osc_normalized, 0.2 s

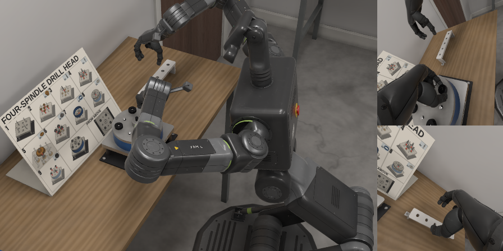R 471 -199 182, 0 1 -100, 97 -25 0, 59, tips 15 10 124, 24 84 125, 6 84 125, -10 40 66, -22 39 60. L 388 32 131, 0 0 -100, -53 85 -1, 12, tips 15 -27 125, 15 -64 126, 7 -45 69, -10 -42 62, -22 -40 56. Camera -45 1357 1391, 17 -71 -68, -97 -23 0

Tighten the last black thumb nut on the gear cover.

[0.000, 0.000, 0.000, 0.000, 0.000, 0.000, -0.23, 0.000, 0.000, 0.000, 0.000, 0.000, 0.000, 0.000, 0.000, 0.000, 0.000, 0.000, 0.000, 0.000, 0.000, 0.000, 0.000, 0.000, 0.000, 0.000, 0.000, 0.000, 1.00, -0.013, -0.009, 0.002, 0.017, 0.005, -0.004, 0.000, 0.000, 0.000, 0.000, 0.000, 0.000, 0.000, 0.000, 0.000]
